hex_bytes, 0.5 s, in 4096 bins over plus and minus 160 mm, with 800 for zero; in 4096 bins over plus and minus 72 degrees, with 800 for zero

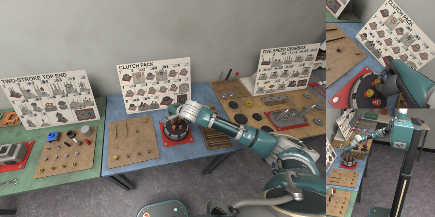R 49 624 396, 0 100 0, -40 0 92, 1, tips 14 35 124, 17 57 125, 7 45 62, -10 42 56, -22 42 51. Base. Head -11 53. Camera 1527, 0 80 60, 100 0 0

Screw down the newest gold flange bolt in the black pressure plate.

7F98057FD7FF801E2CFFF8148057FE800800800800800800800800800800800800800800800800800
